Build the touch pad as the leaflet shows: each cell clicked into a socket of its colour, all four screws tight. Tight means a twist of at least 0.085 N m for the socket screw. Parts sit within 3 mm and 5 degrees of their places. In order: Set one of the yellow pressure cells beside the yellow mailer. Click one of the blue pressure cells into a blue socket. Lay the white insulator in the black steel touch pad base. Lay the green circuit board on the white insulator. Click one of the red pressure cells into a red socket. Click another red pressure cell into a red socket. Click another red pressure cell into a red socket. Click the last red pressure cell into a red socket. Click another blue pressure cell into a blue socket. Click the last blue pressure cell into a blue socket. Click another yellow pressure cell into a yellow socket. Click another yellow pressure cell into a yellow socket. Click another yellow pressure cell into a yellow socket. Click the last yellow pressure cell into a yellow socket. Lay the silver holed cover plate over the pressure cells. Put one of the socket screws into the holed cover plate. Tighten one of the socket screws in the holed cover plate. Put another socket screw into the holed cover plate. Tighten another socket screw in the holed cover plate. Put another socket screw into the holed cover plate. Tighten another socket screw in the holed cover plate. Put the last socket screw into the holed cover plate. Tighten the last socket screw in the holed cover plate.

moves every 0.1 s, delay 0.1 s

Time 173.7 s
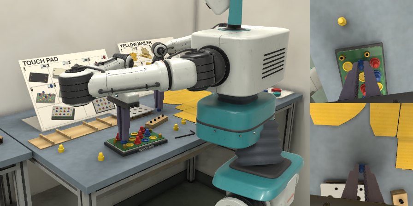C518 R504630636500600500562500421012e577548647 L472624536500600499439501579012e451558464

hold
hold
L500501499500500500514
L501501499500500499511
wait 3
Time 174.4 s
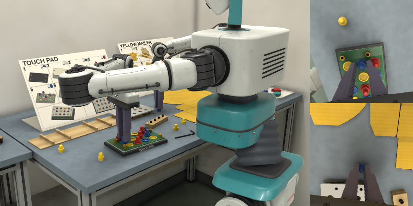C518 R504630636500600500562500421012e577547647 L472625536501600499439501579024e451558464

hold
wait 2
R500496500 L499495500
R500491499 L499490500500500501505
R500482498 L497484500
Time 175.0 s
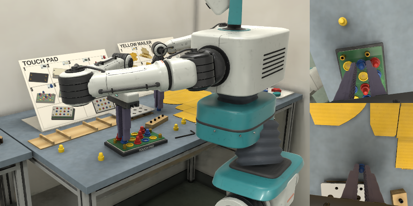C518 R504629636500600500562500421012e577547647 L472623536501600499439501579023e451558464

R500475496 L493481500500500500511
R499473490 L483483498
R498476483 L473488496
R496483473 L467494495
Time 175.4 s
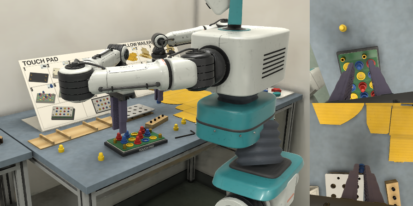C518 R504619633500600500561500421012e578543646 L466616535501600499439501579034e451555463

R495490467 L464499495
R495496464 L463502495
R496498464 L463503496
R495500463 L464502496
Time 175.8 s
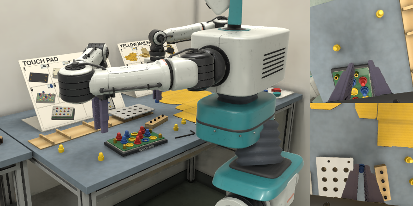C518 R502615619500600500562500421012e573540644 L451615533501600499439501579034e452555459

R494501463e483495491 L464502495500501501500
R495501463 L464501494
R495500463 L463501494
R496501464 L464502495
